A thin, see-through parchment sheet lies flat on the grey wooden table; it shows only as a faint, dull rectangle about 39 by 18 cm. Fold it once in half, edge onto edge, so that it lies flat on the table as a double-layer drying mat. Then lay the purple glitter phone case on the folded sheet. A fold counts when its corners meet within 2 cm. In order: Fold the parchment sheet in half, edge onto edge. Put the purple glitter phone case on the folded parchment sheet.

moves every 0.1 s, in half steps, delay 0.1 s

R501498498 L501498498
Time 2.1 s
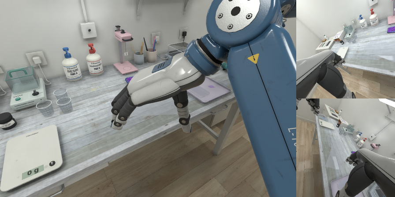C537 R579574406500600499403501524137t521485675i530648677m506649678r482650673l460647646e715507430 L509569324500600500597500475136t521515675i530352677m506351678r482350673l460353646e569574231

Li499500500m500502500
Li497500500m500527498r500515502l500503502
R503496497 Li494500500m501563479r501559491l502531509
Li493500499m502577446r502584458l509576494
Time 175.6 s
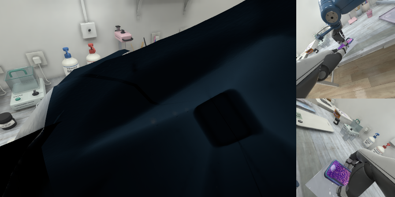C537 R482618385501600503410500543080t521515677i529616678m506616678r483614673l460613655e614552414 L521606326503600496570495429041t581354606i538296638m506287649r475298642l443328623e502481220

L502522539501502496500t501500499m500497497
L502532558502500494500e509544543
L501538566504498495500t500500499e515576530
L501544559504498495500t498499500e520598509
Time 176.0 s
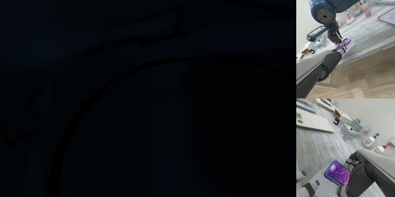C537 R482618385501600503410500543080t521515677i529616678m506616678r483614673l460613655e614552414 L521611335507600497570493429043t581353606i538296638m506282645r475294638l443325621e503485226

L499546546506500496500e523594501
L499540527506500496500e522580492
L500530513507498498500t501500500e520568486
L501518503t502501500e514548484
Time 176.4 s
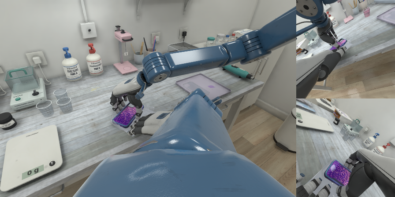C537 R482618385501600503410500543080t521515677i529616678m506616678r483614673l460613655e614552414 L521620344512599498569490428042t579352606i538296638m506282645r475294638l443325621e507502228

Le506522487
L501498498
Lt498499500
L501498496500500500500
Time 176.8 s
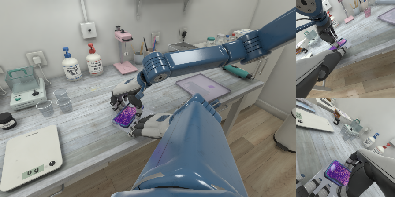C537 R482618385501600503410500543080t521515677i529616678m506616678r483614673l460613655e614552414 L521622345511599500570492429043t581353606i538296638m506282645r475294638l443325621e508507226

hold
L501500496501500498500t501500500
L501504496503500497500
L499506496506500496500
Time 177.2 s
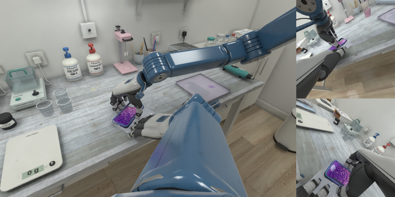C537 R482618385501600503410500543080t521515677i529616678m506616678r483614673l460613655e614552414 L521622344512599500570492429042t581353606i538296638m506282645r475294638l443325621e508507226

L499508496506498496500
L499508496506498496500t498499500
L499508496
L499508496503500497500
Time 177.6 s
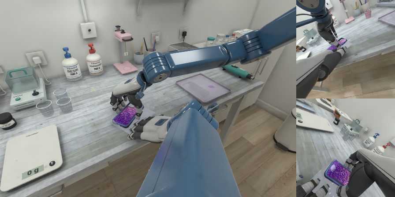C537 R482618385501600503410500543080t521515677i529616678m506616678r483614673l460613655e614552414 L521623344514599504570493429043t580353606i538296638m507281643r475294638l443325621e509509223

Lt501501500
R503496499 Lt502501500m499502502
R503490503 Lt499500500m498503503
R507490511500498500500 Lt499499500
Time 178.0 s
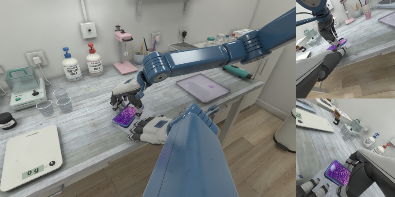C537 R482618385501600503410500543080t521515677i529616678m506616678r483614673l460613655e614552414 L521624344514599506570494429043t580353606i538296638m507281643r475294638l443325621e509511221

R509492518500494500500 Lm498503504r500501501
R509494522500494500500
R507494523500494500500 Lm498504505
R507496523500494500500
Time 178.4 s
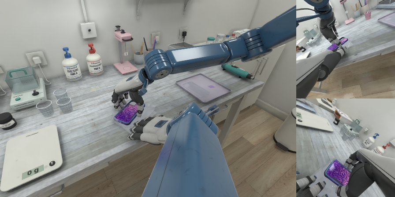C537 R484617389501600503408500540080t523515677i530616678m506616678r483613673l460613655e616551416 L521624345514599506569494428043t579352605i538296638m507280643r476294638l443325621e509511221

R508496522500494500500
R505496516500494500500 Lm497505506
hold
R501496503 Lm497505506r499501501
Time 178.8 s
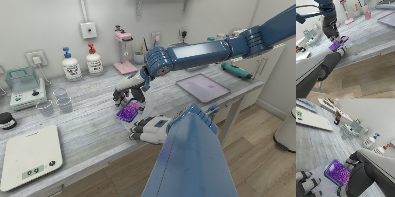C537 R485617392501600502407500537080t523515677i530616678m506616678r483613673l460613655e618549419 L521624345514599506569494428042t579352605i538296638m507281644r476294638l443325621e509511221

hold
Lm497505506r498501501
hold
Lm497506505r498501501
Lm497506505
hold
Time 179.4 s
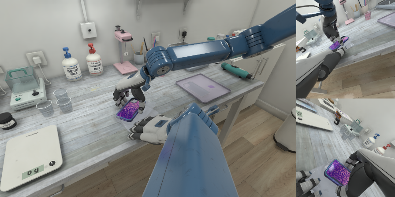C537 R485617393501600502407500537080t523515677i530616678m506616678r483613673l460613655e618549420 L521624345514599506569495428042t579352605i538296638m506282645r475294638l443325621e509511221

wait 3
Lr500501500
hold
hold
Lm498504506
Lr500500501
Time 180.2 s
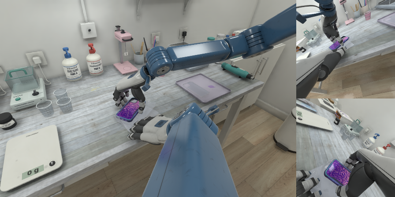C537 R485617393501600502407500537080t523515677i530616678m506616678r483613673l460613655e618549420 L521624345514599506569495428041t579352605i538296638m506283644r474295638l443325621e509511221

Lr500499501
hold
R501498498502500501500 L501504496496498494500r501500500
R501496496504500499500 Lm498505505r500499498
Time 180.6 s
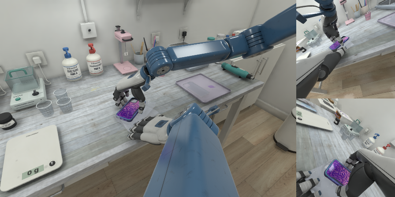C537 R485617393501600502407500537080t523515677i529616678m506616678r483613673l460613655e618549420 L521624345514599507569495428042t579352605i538296638m506282645r474294638l443325621e509511221

R501494496508500496500 Lm498505505r500497496
R499490496510500495500 Lr499497496
R500490494512498496500 L502504494
R500492494512498496500 Lm498505505r499497495
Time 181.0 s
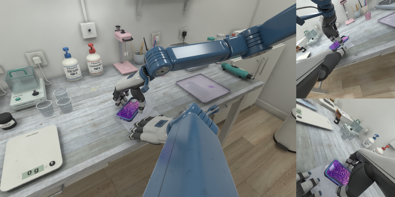C537 R485616393503600507407500537080t523515677i530616678m506616678r483613673l460613655e616549419 L521624345514599506569495428042t579352605i538296638m506282645r475294639l443325621e509511221

R500494494509498497500 L500500494r500497495
R499494496505500497500 L498486493r500497494
L492470491495500496500r499497493
L484466484491508501500r499496494
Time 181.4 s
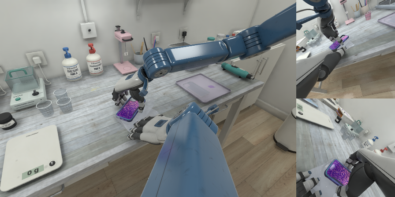C537 R485615392505599513407500537080t522515677i529616678m506616678r483613673l460613655e614549418 L521623344515599506569494428041t579352605i538296638m505284647r476295640l443325621e509510221

L473470478487518506500m501497497
L465476471486524510500m502496496r500502502
L457476471484528511500m502496496r500503504
L453476470484528511500
